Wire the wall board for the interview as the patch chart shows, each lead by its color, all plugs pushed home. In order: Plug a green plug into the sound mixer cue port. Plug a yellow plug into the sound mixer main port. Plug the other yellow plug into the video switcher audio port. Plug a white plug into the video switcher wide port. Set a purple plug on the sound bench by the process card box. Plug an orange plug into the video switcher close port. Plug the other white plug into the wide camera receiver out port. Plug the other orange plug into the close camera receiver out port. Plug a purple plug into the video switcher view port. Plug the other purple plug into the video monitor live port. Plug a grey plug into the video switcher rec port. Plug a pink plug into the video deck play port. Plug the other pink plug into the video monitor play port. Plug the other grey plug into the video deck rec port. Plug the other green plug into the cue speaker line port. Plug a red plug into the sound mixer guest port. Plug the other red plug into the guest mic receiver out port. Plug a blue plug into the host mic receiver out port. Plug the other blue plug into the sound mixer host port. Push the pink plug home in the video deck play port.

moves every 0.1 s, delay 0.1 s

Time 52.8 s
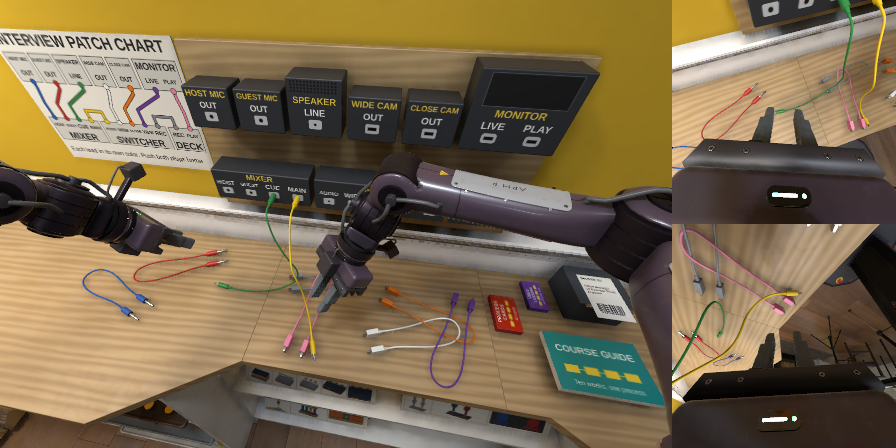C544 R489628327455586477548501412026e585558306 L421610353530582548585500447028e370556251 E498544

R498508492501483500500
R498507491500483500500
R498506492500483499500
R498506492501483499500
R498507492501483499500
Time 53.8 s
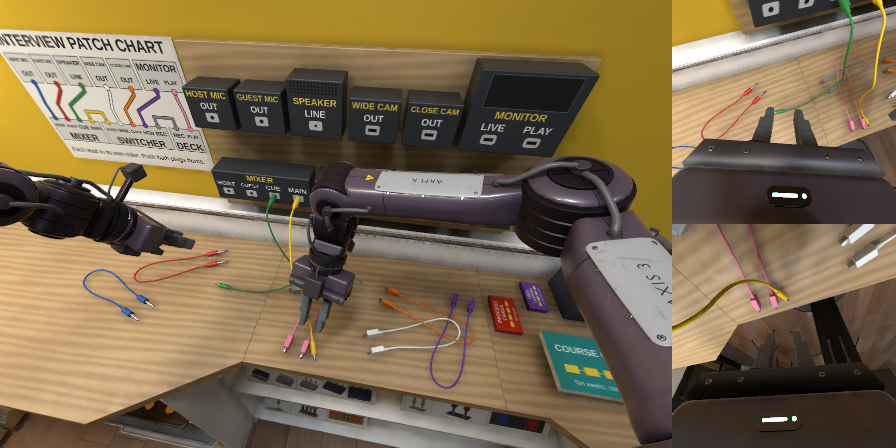C544 R486637319480588457592501460026e563552313 L421611353530582548585500447028e370556251 E498544

R500507493500483499500
R500510494501483500500
R500515494500483500500
R500522496499483500500
R501529498498484500500
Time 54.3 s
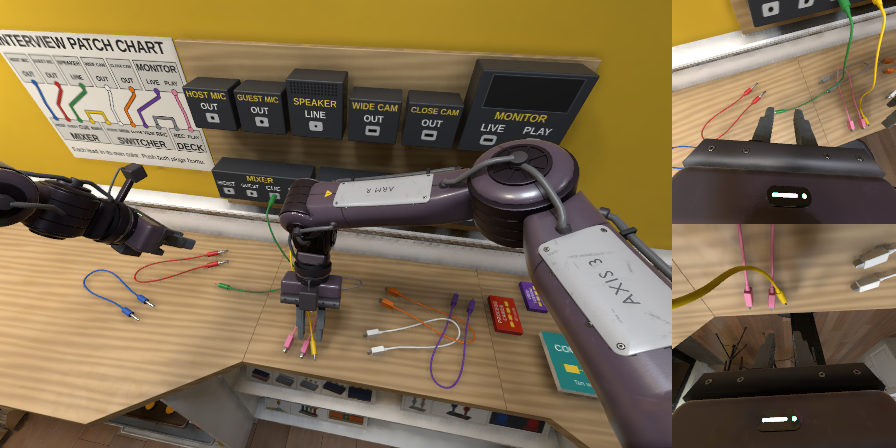C544 R485644317496588453600500492026e548548313 L421611353530582548585500447028e370556251 E498544

R502527499499487500500
R503519500500491500500
R503510499500496500500
R502502499500499500500
hold
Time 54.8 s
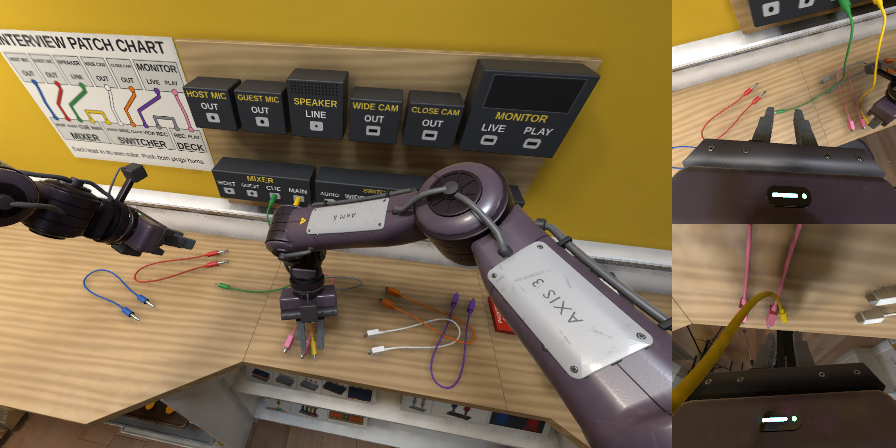C544 R486655317505587451599500510026e535554310 L421611353530582548585500447028e370556251 E498544

hold
R501500498
R502501496501500500500
R503502495503500500500
R504502495504500501500
R503502495504499501500
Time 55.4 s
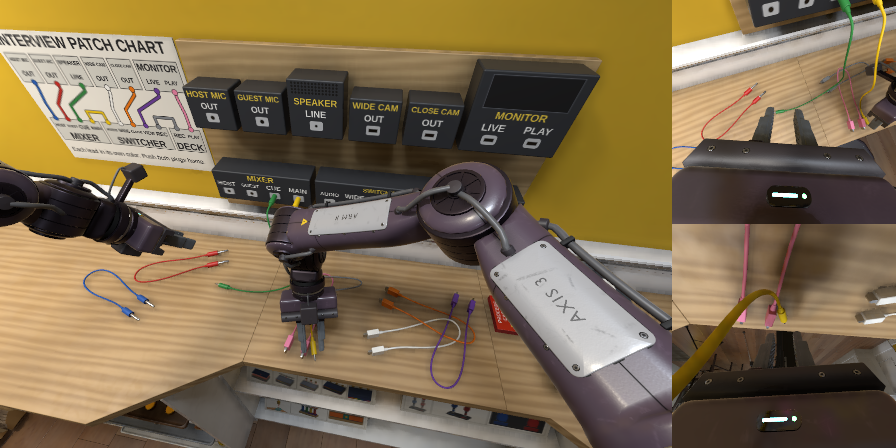C544 R486655316505588452599499510026e536554311 L421611353530582548585500447028e370556251 E498544

R503502495503499500500
R502502495503500500500
R502501495504500501500
R503501495504500501500
R504502494503500501500
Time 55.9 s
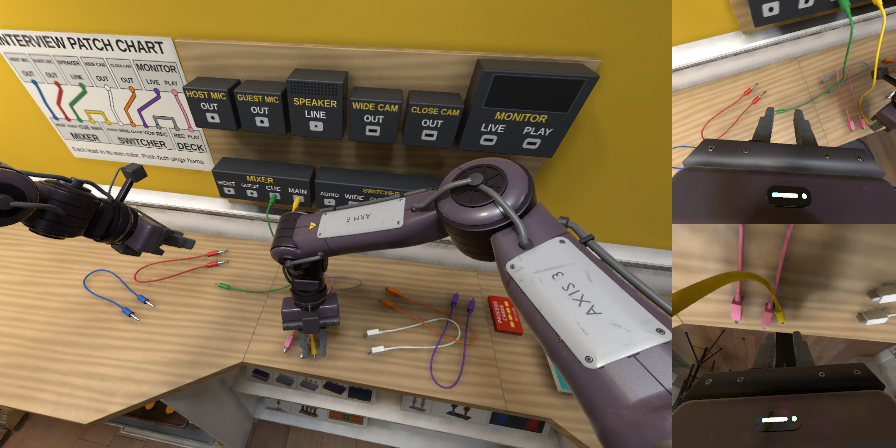C544 R487657314505591459599500511026e541553312 L421611353530582548585500447028e370556251 E498544

R503502494503499501500
R502501495503499500500
R502501496503500500500
R501503497
R501505499501500500500
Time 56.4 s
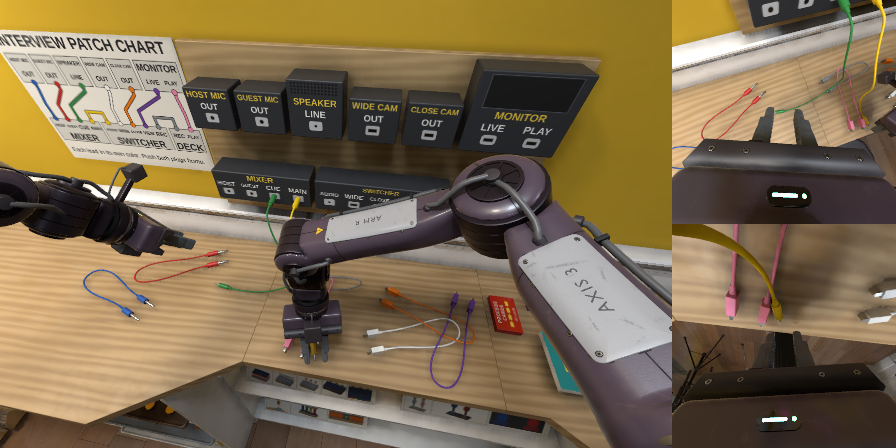C544 R488658312504593464599500512026e545553312 L421611353530582548585500447028e370556251 E498544

R501505499501500500500
R501505499
R501505499
R501505499
R501505500501500501500
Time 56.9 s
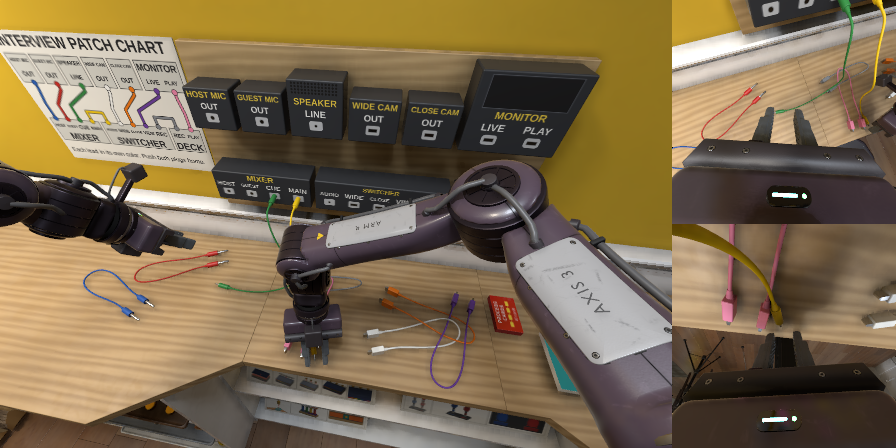C544 R488661312504594465599500512026e544554312 L421611353530582548585500447028e370556251 E498544

R501505500
R501505499
R501503500
R501501502
R501500503
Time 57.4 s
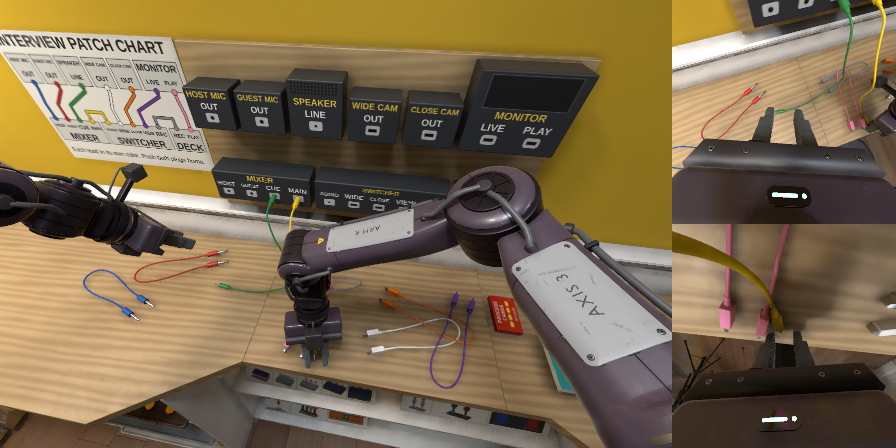C544 R488664312504594466599501512026e544556312 L421611353530582548585500447028e370556251 E498544

R501500504
R501500503
R501500503
R502499503
R503499503
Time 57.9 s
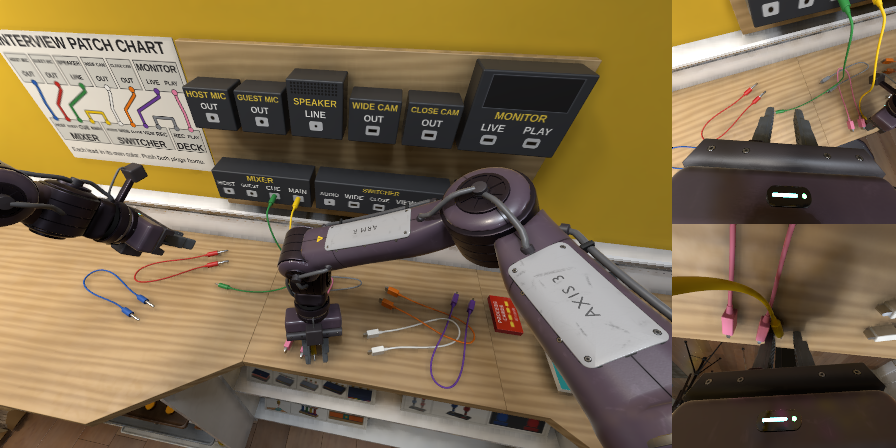C544 R488664314504594466599500512026e543556312 L421611353530582548585500447028e370556251 E498544

R503499503
R503499502
R504499502
R504499503
R503499503
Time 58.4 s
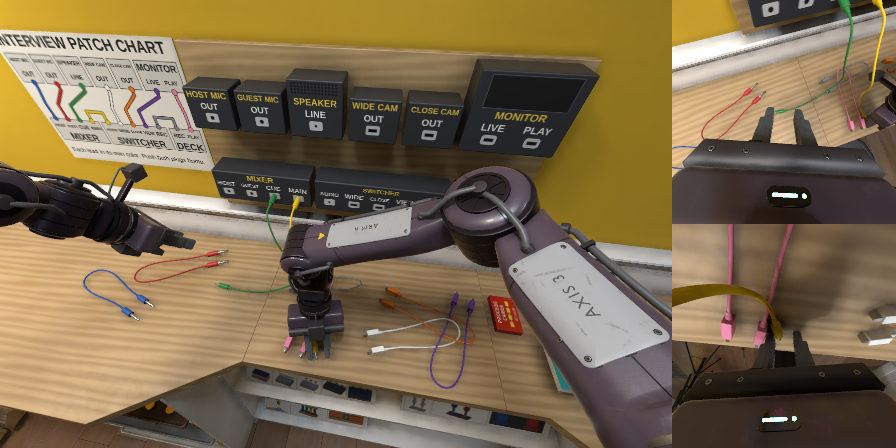C544 R489664316504594466599501512026e543556312 L421611353530582548585500447028e370556251 E498544

R503499503
R502500503
R502500503
R501500503
R501499503
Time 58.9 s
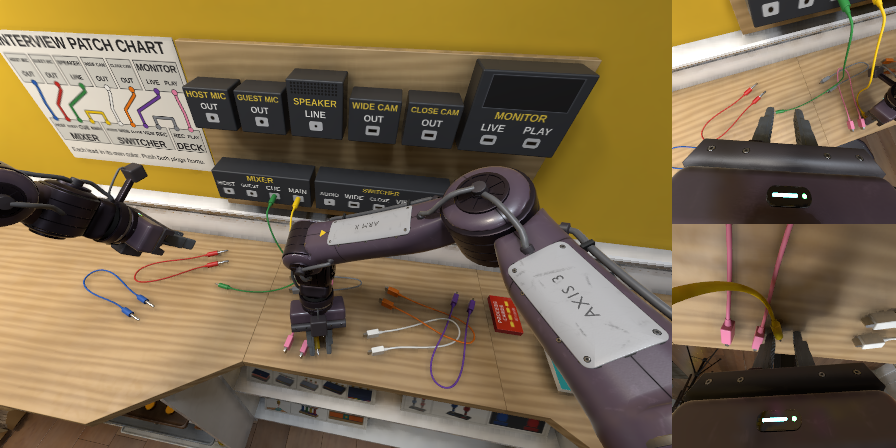C544 R490664319504594466599501512026e543556312 L421611353530582548585500447028e370556251 E498544

hold
hold
hold
R500499499
R498499499500500499500
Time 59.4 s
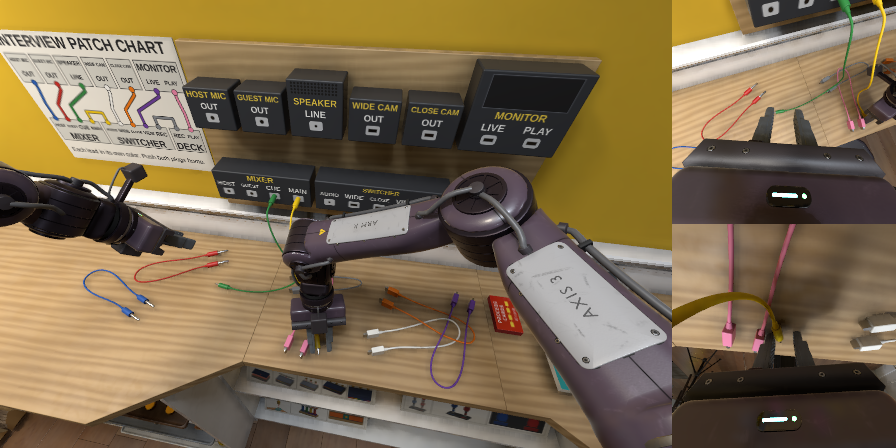C544 R490664320504594466599500512026e543556312 L421611353530582548585500447028e370556251 E498544

R498499500
R499499501499500500500
R500499503499499500500
R501499504499499500500
R501499504499499500500
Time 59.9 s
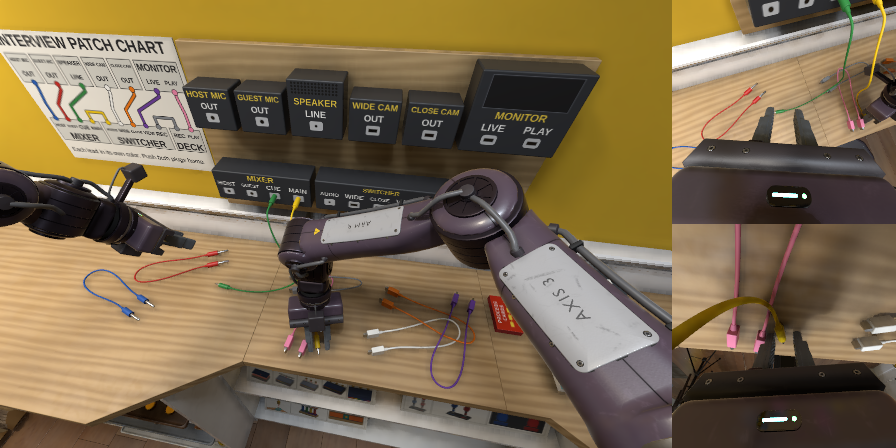C544 R489664321505593465599500512026e540556311 L421611353530582548585500447028e370556251 E498544

R501500503499500500500
R501500502499500500500
R501499503498499500500
hold
R501499500
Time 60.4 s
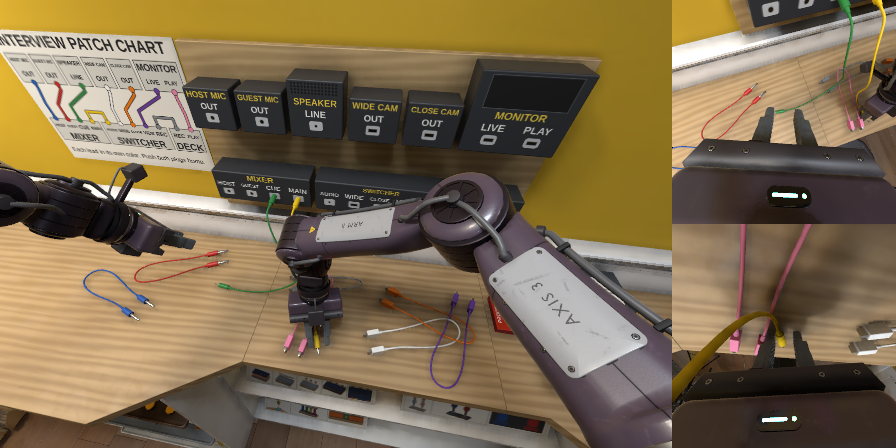C544 R489664323505592462599500513026e536557310 L421611353530582548585500447028e370556251 E498544

hold
hold
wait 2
R501499499500500500474
hold
hold
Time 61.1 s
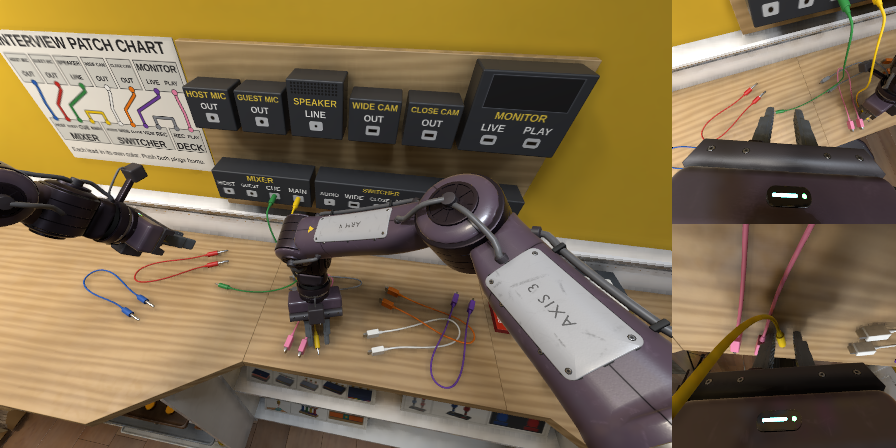C544 R489664324505592462599500514026e536557310 L421611353530582548585500447028e370556251 E498544

hold
hold
hold
hold
hold
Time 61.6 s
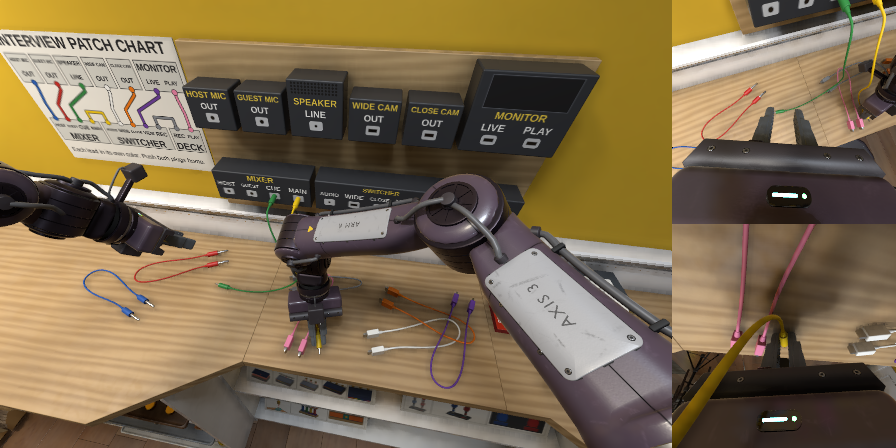C544 R489664324506592462599500514011e536557310 L421611353530582548585500447028e370556251 E498544

R502495499500504500500
R503490499500508500500
R504483499500511500500
R504478499499515500500
R505476499499517501500
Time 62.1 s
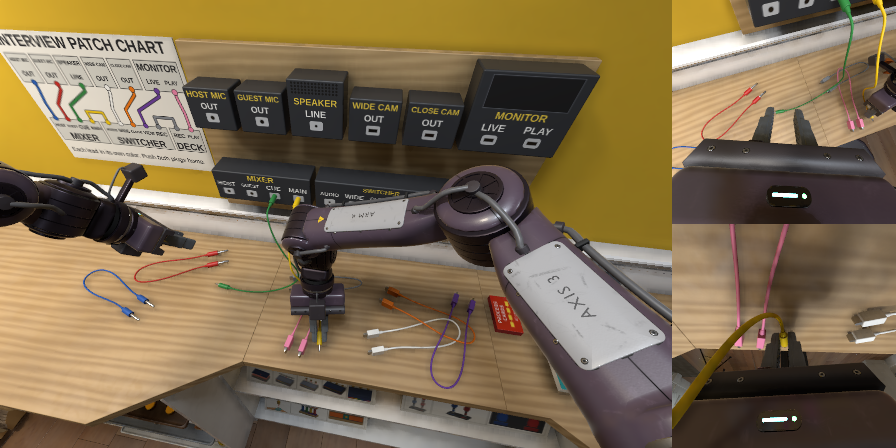C544 R489658324500592461600500500011e541555312 L421611353530582548585500447028e370556251 E498544

R505475499499517501500
R504477500499517500500
R504480501499517500500
R505484502498517501500
R505487502498517502500
